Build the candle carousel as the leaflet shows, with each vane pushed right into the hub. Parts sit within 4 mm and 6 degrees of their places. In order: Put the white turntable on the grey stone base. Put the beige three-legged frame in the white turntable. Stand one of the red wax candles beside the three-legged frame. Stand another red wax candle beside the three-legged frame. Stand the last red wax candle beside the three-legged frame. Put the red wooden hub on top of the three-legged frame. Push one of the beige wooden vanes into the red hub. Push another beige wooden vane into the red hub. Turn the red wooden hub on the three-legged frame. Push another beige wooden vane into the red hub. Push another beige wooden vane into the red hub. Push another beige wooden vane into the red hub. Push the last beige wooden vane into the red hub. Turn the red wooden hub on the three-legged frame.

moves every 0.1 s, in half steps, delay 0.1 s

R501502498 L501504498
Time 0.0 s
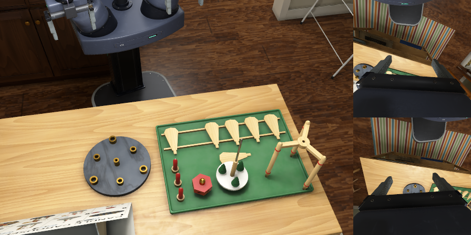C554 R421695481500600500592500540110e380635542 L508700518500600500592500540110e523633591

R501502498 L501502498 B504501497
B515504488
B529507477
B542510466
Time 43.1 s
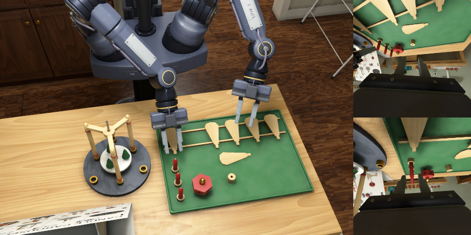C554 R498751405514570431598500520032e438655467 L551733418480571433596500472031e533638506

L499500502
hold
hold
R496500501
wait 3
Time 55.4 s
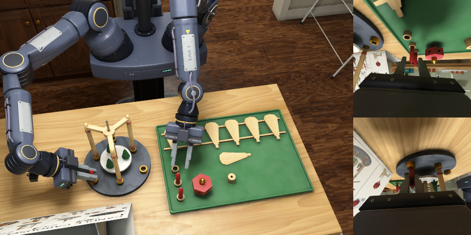C554 R437758389569571516477500597012e377710455 L502752393486571431598500480031e504653486

hold
hold
R501500504502500499520
hold
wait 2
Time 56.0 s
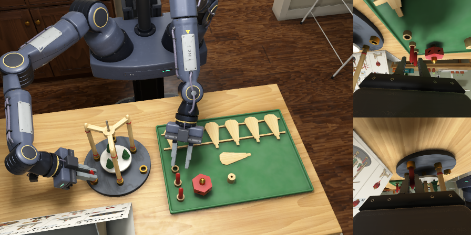C554 R437758389569571517477500597017e377710455 L503752393486571431598500480031e504653486

hold
hold
hold
hold
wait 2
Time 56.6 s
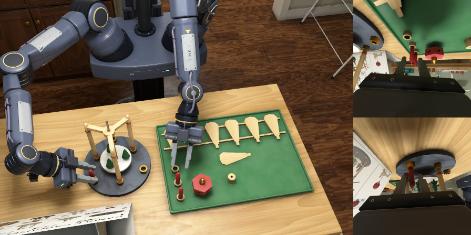C554 R437758389569570517477499597032e377710455 L502752393486571431598500480031e504653486

R494492500 L501504502
R483482499498500501505 L499504498
R470466498 L501508496
R463454500500502500518 L500510494500500500503
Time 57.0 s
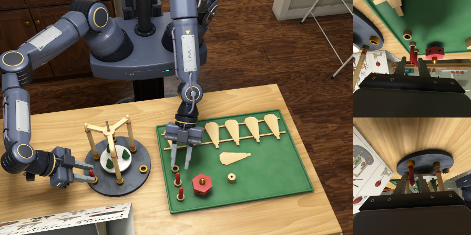C554 R433754388569571516477500597037e376708456 L502753392486571431598500480031e504654485

R456442506500504500500 L500514492
R452434513500506500516 L499514490498500501500
R452430520500508500500 L497516490
R453426525500508500518 L497514490498500501495
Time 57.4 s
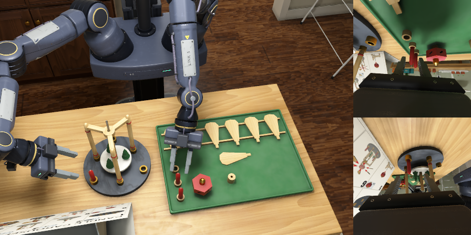C554 R423740390570571513482500598066e371700461 L502755389486571431598500480034e503657483

R458422528498510501500 L500514492
R465422532498510501517e470458542 L500514492500500500494
R473422537500510500500 L499514490
R480428539502512499511 L499514490
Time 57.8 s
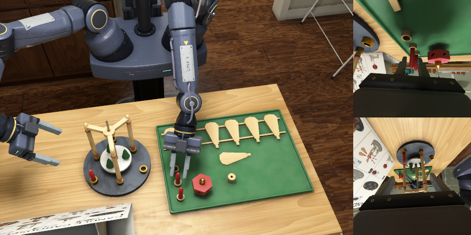C554 R415723397570571507489501599097e364690470 L501758386486571431598500480028e503660480

R485436535500510500500 L500512492
R488448530499508498503 L500508494
R491462521 L499506498
R496476514500502500500 L500504500
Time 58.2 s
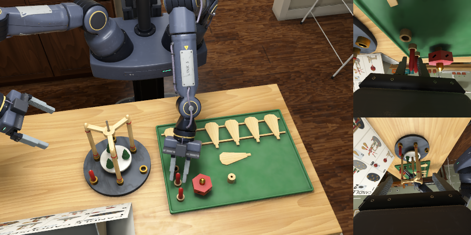C554 R412711403571570503496501600109e361682478 L501760384486571431598500480028e504662478

R498490507500502500500 L500504500
hold
hold
hold
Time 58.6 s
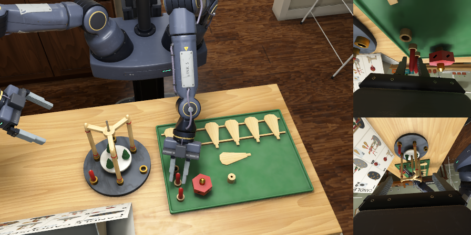C554 R411710403571570502497501600109e361682479 L501760384486571431598500480028e504662478

R503500503 L503502503498500501471
hold
hold
L501502504
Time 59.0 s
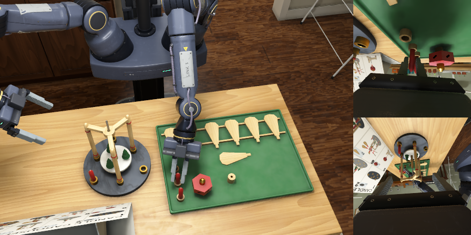C554 R411710403571570502497501600109e361682479 L501760384486570430598500480013e503662478

hold
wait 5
L503500503e508496500
Le508496500
L503500503500500500500e506496500
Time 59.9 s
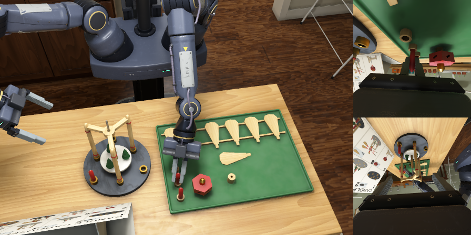C554 R411710403571570502497501600109e361681479 L501760384486570430598500480013e503662478

hold
hold
L503492503
L503480503500500500500e527482507
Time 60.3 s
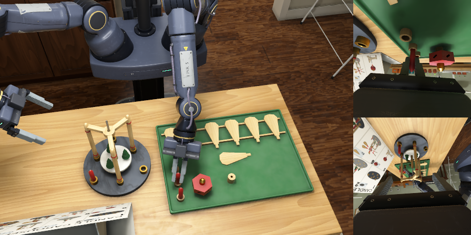C554 R411710403571570502497501600109e360681479 L501760384486571431598500480013e504661478

L501468504500502500500
L497462505500504500500
L488470508500512500500e530480512
L480486512500522500500
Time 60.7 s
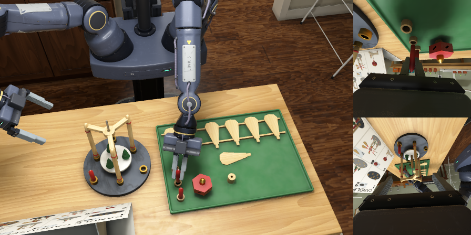C554 R411710403571570502497501600109e360681479 L500752384485571431598500478013e511656481

L475492513501526502500
L473494516501526502500
L474494518500528500500
L476496517500528500500
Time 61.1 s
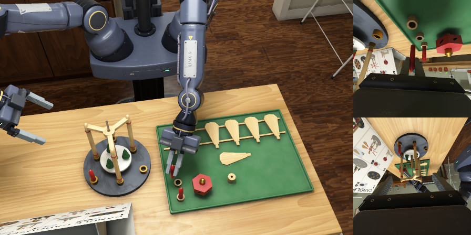C554 R411710403571570502497501600109e360681479 L494750386472571435592500460013e514655482

L475496515498528501500
L473494516498528501500
L473492516500528500500
L475494515501526502500
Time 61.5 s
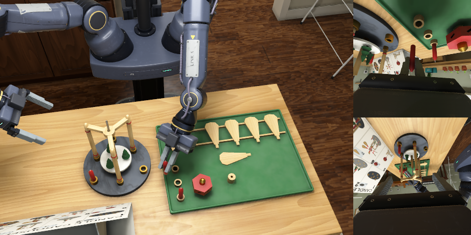C554 R411710403571570502497501600109e360681479 L489748389459570442581500442013e515655481

L471498516501526502500
L467502515500526500500
L463504516500526500500
L462506519500528500500
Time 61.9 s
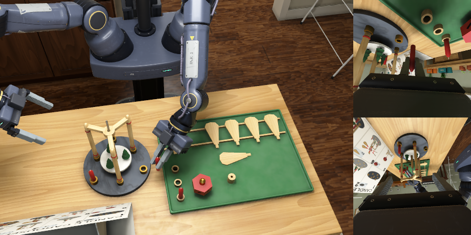C554 R411710403571570502497501600109e360681479 L481748392447571453566500425013e515657480

L462506519500528500500
L463506516500526500500
L471508514500522500500
L480512512499516502500
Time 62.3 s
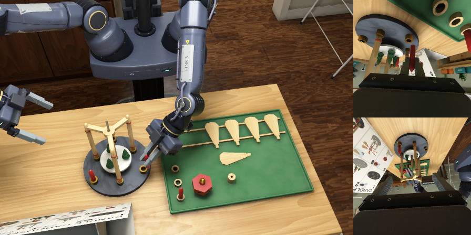C554 R411710403571570502497501600109e360681479 L473749395440571463552500415013e513659478

L490514507
L499516504500502500500
L501510504
hold
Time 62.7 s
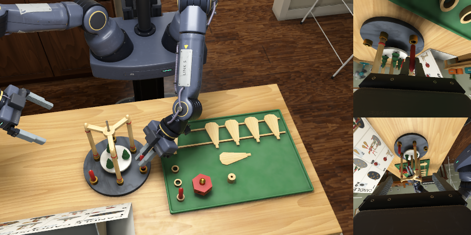C554 R411710403571570502497501600109e360681479 L471752396438571466548500412013e513661476

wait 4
L501500502
hold
hold
L502500501
hold
L502502501
L501504502
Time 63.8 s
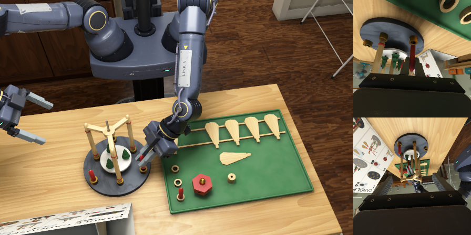C554 R411710403571570502497501600109e360681479 L471752396438571466548500412013e513661476

L501506502
L502506501
L503508503
L503510503
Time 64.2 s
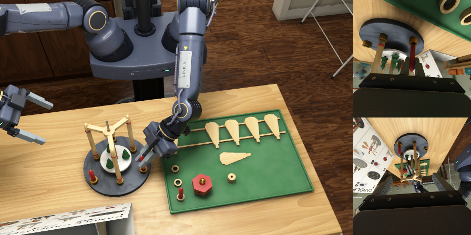C554 R411710403571570502497501600109e360681479 L471753396438571466548500412013e513662476

L501510504
L501510502
L501512502
L501512502
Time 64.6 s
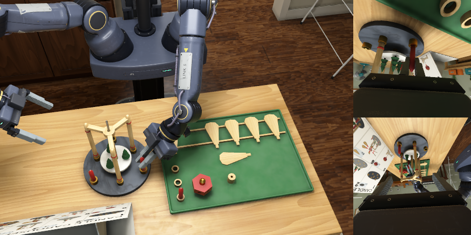C554 R411710403571570502497501600109e360681479 L471755396438571466548500412013e513663475

L502512501
L502510501
L502510501
L502512499
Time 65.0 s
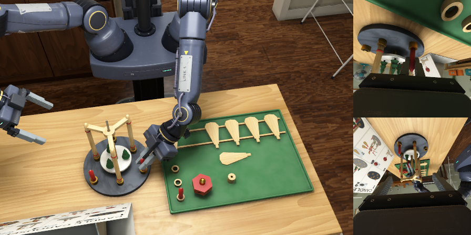C554 R411710403571570502497501600109e360681479 L471757396438571467548501412013e513664474

L502510499
L502508499
L502508499
hold
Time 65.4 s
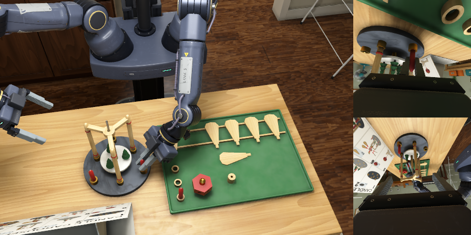C554 R411710403571570502497501600109e360681479 L471758396437570467548501412013e514665474

L502502501500500500500
hold
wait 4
L502502499498500501517
hold
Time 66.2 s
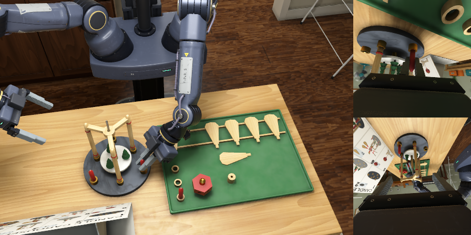C554 R411710403571570502497501600109e360681479 L471758396437570467547501412013e514665474

hold
L501502502499500498500
hold
hold
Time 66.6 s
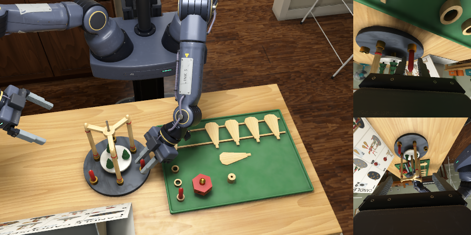C554 R411710403571570502497501600109e360681479 L471758396438571467547500412030e513665474

hold
L502498501
L508492506
L515484510
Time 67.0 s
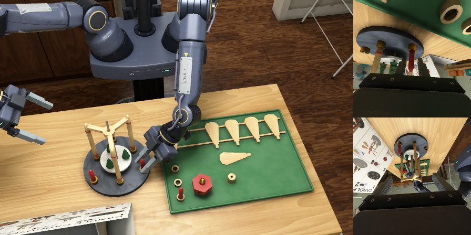C554 R411710403571570502497501600109e360681479 L472757396438571466548500412030e514664474

L527476515
L534468518500498500500
L535472513500490500500
L533478505500482500500
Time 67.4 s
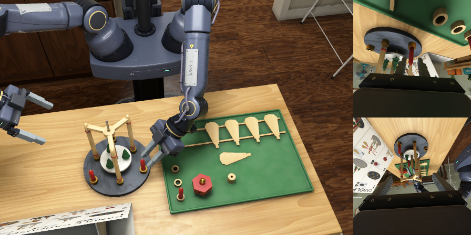C554 R411710403571570502497501600109e360681479 L478751399439571464550500414030e517658478

L531486500500476500500
L528490494500472500500
L527492493500470500500
L527494493500470500500
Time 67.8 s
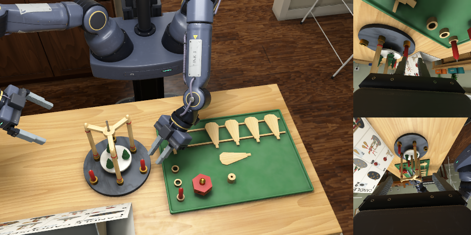C554 R411710403571570502497501600109e360681479 L484749397447571453566500425030e517654482

L525494493498472501500
L525494493498470501500
L528494494500470500500
L527492493500470500500
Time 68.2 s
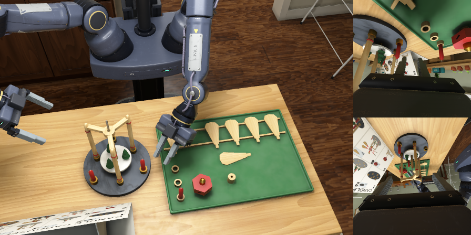C554 R411710403571570502497501600109e360681479 L490747395460571441583500444030e517651485

L525496493500472500500
L525500491500472500500
L522504483500472500500
L520510476498470501500
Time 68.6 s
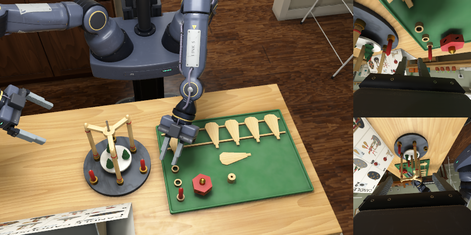C554 R411710403571570502497501600109e360681479 L494746392472571435592500460030e515651486

L520512474498470501500
L522514475500470500500
L521516478500470500500
L520516476500470500500
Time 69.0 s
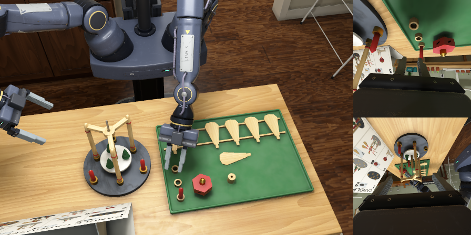C554 R411710403571570502497501600109e360681479 L498749386487571430598500481030e509654484

L522516475500470500500
L518514474500472500500
L519520472498476501500
L516528469498482501503
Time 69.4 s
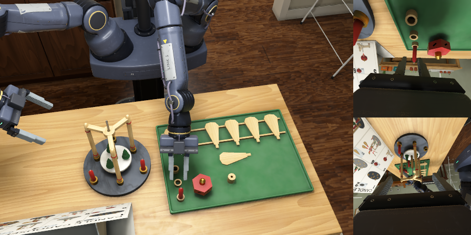C554 R411710403571570502497501600109e360681479 L502752380501571429600500502030e489664482

L511534466500490500500
L504532470500496500500
L504526476500498500495
L504518484
